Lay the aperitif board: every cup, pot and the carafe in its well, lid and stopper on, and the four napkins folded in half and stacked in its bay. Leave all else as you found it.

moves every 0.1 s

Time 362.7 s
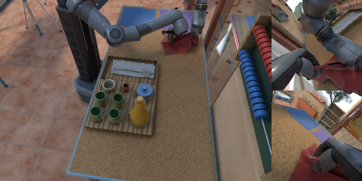C555 R558702492500600508500492600022t519528624i525566625m506566625r487540567e476656443 L588682484501600500514500599000t523461623i524445623m506451620r487460567e539621576

hold
hold
hold
hold
Rt501506500i500497500m500497501
hold
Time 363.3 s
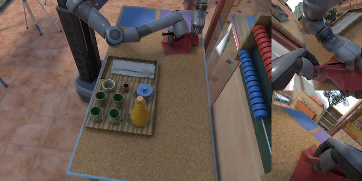C555 R558702492500599511500489599017t519531624i525564625m506564625r487540567e476657443 L588682484501600500514500599000t523461623i524445623m506451620r487460567e539621576

Rt501505500i500497500m500496500
Ri500497500m500495499
Ri500497500
Ri500497500
hold
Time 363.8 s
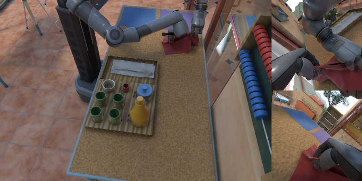C555 R558702492500599511500489599009t520534624i525560625m506559624r487540567e476657443 L588682484501600500514500599000t523461623i524445623m506451620r487460567e539621576

hold
hold
Rt501510498i499493498m500493497
hold
Ri499493497m500494496
Rt501505499i499494498m500495497
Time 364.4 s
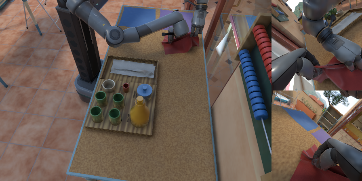C555 R558702492500599511500489599000t520539623i524555623m506553621r487540567e476657443 L588682484501600500514500599000t523461623i524445623m506451620r487460567e539621576

hold
Ri499494497
Ri500495498
Ri500495498
Ri499494497
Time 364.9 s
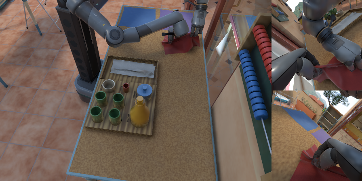C555 R558702492500599511500489599000t521539624i524555623m506551620r487540567e476657443 L588682484501600500514500599000t523461623i524445623m506451620r487460567e539621576

hold
hold
hold
hold
hold
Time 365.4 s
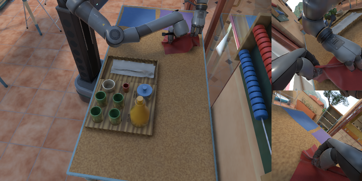C555 R558702492500599511500489599000t521538624i524554623m506551620r487540567e476657443 L588682484501600500514500599000t523461623i524445623m506451620r487460567e539621576

R499499500
R498498500 L500499500500499501500
R497495500 L499498500
R496493500499501501500 L499497500
R495491500498502501500 L499497501
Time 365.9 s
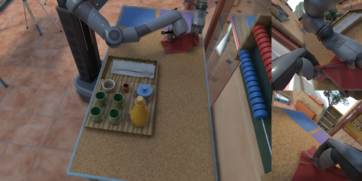C555 R557700492500599510501490599000t521538624i524554623m506551620r487540567e475657442 L588681484500600500513500599000t523461623i524445623m506451620r487460567e539621576

R494489499498502500500 L499497501
R494487499499502500500 L498496500
R494485500499502500500 L498496499
R493484499498503500500 L498496500
R493483499497503500500 L498495501
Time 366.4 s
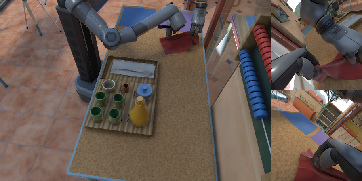C555 R554693491500600507505493600000t521539624i524554623m506550620r487540567e472656438 L587680484500600500513500599000t523461624i524445623m506451620r487460567e539620577

R494483499498503501500 L498495501
R495482500498503501500 L498495500
R496483499498502500500 L498496500
R496484499498502500500 L498496500
R497485499498502500500e500492494 L499496500
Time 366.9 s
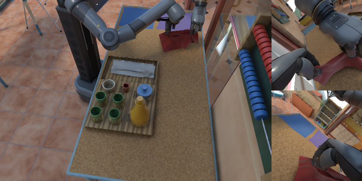C555 R551683490500600502511498599000t521539624i524554623m506550620r487540567e471653434 L586677484500600500513500599000t523461624i524445623m506451620r487460567e539619578

R498486499498502500500e500491494 L499496500
R498489499499502501500
R498492500 L499498500
R499494500499501500500
R500496500
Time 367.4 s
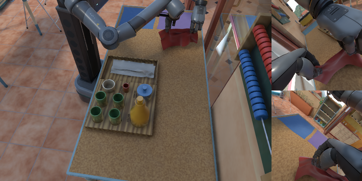C555 R550678490500600500513500599000t521539624i524554623m506550620r487540567e471650432 L586676484500600500513500599000t523461624i524445623m506451620r487460567e539619578

R500498500 L499500501
hold
hold
hold
hold
hold
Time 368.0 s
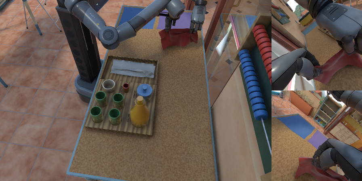C555 R550678490500600500514500599000t521539624i524554623m506550620r487540567e471650432 L585676484500600500513500599000t523461624i524445623m506451620r487460567e539618579

hold
hold
hold
hold
hold
R500499497500500501500 L500498497500500499500
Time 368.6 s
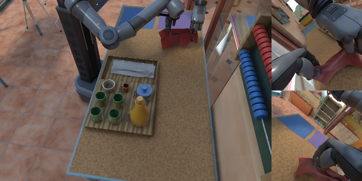C555 R550678490499600500513500599000t521539624i524554623m506550620r487540567e471650432 L585676484500600500513500599000t523461624i524445623m506451620r487460567e539619579

R500497494501500502500 L500497494500500498500e500494495
R500496490501500504500 L499495490500500495500
R501495485500500506500 L499493485499501493500
R501494482501500508500 L499493482499501492500
R501494480501501508500 L498494480499500492500
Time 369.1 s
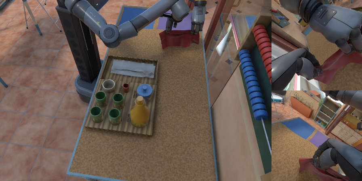C555 R550675483489599502514499599000t521538624i524554623m506550620r487540567e473647432 L585673477511599499514500599000t523461624i524445623m506451620r487460567e538616576

R500497477501500508500 L497496478499500492500
R499500477501500507500 L496500478499500493500
R499508484500500506500 L497507484499500494500
R499516491500500505500 L499515492499500495500
R500519502 L500519502e501505502
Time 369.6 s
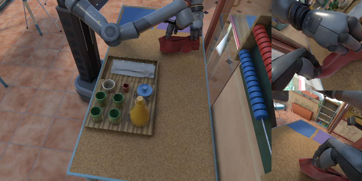C555 R549678474478598503514499599000t521538624i524554623m506550620r487540567e474646433 L584676468521598498514499599000t523461624i524445623m506451620r487460567e538616571

R501520510 L501520510e501505508
R502519514 L502518515e501504512
R502516516 L501517517e502505512
R502515518 L502515518
R502515519 L502514519
